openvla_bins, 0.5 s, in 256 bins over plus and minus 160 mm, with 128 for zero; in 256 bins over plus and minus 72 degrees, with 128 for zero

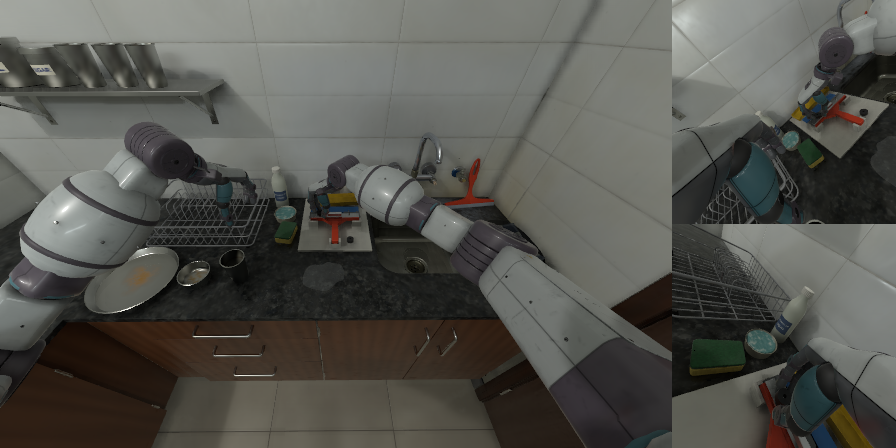R -62 -51 909, 0 75 66, -62 -52 58, 25, tips 21 36 153, 34 81 154, 9 82 154. L -276 -44 647, 0 74 67, -26 65 -72, 87, tips 22 -5 153, 30 -111 155, 6 -112 154. Base. Head 0 42. Camera 645, 0 -74 -67

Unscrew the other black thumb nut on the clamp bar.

127 128 127 127 188 182 63 128 127 128 128 129 128 128 128 128 128 128 128 128 128 128 186 128 128 128 128 128 128 128 128 128 128 128 128 128 128
